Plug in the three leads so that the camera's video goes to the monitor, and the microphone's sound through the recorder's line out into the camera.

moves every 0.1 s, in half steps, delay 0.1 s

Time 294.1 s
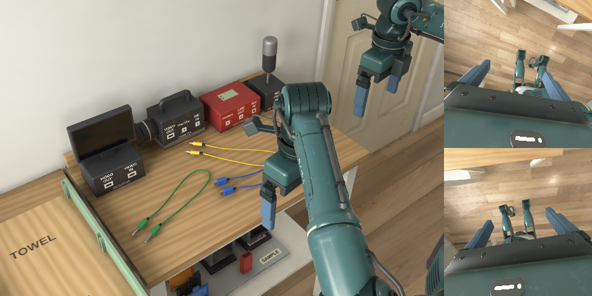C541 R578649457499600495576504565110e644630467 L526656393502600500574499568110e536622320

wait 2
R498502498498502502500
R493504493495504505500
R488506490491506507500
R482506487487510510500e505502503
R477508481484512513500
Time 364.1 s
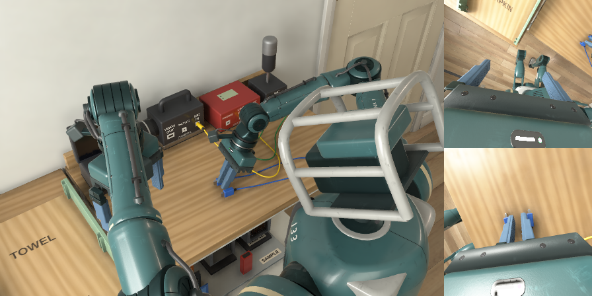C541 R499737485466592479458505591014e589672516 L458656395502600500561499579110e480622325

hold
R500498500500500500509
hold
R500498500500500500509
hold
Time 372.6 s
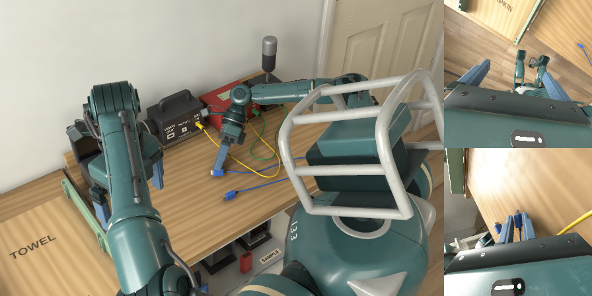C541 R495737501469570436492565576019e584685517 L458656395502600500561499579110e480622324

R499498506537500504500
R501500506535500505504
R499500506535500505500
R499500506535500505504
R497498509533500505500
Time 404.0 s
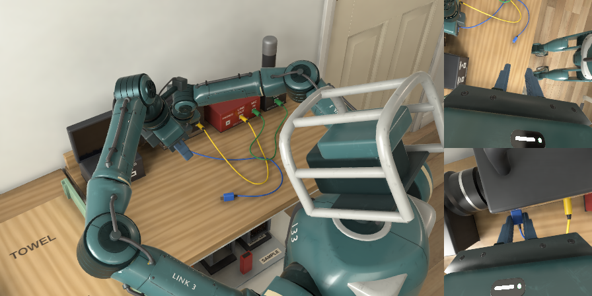C541 R462731526476593528582504557020e547666502 L479677454534591522556500417032e453649368

R496500503
R498500500
R500500498
R502498498
hold
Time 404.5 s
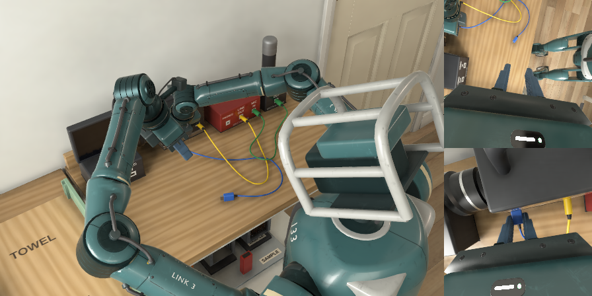C541 R462732526475592529582505557020e548665503 L479677455534591522556499417032e453649368

R500498498
hold
hold
R500500500500500500515
R498500500
hold
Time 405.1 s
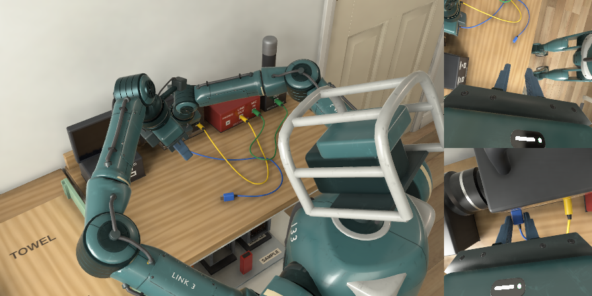C541 R462731526474592529582505557029e548665503 L479677455534591522556499417032e453649368

hold
hold
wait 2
R503488495 L504506501
R508472489 L509512505500502500500
R513460482 L511522508500506500500e499502508
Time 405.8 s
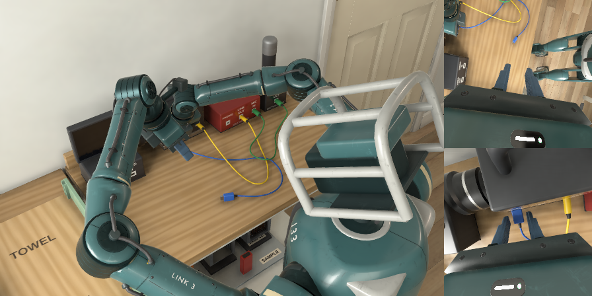C541 R462730526474592529582505557035e548665503 L479678455534591522556499417032e453649368

R517454479500498500500 L514530514500506500500
R521456478500494500500 L517536516500506500500
R524464482500490500500e531472505 L516536514500506500500
R526470484500484500500 L514532514500506500500
R528474485500480500500 L512530512500506500500
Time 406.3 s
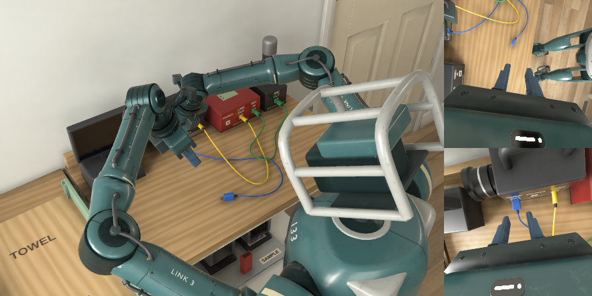C541 R467718520472592528579505562035e555657504 L483687458535591520551499414032e453651372

R528478485498474500500 L512530514500506500500
R530478483500470500500 L514530514500508500500
R530478483500468500500 L514530514500508500500e502508516
R530478483500466500500 L514530514500506500500
R530480485500464500500 L514530514500506500500
